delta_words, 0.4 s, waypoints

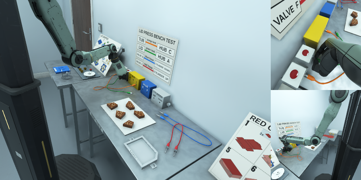R -48 608 1294, 10 85 52, 54 39 -74, 0, tips 21 42 129, 24 67 132, 8 54 76, -14 52 67. Base. Camera 641, 4 49 87, 100 -8 0

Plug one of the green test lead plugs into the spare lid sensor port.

R right 8 up 1 away 6 tipaway 0t506527483i507473479m500500500r500500500
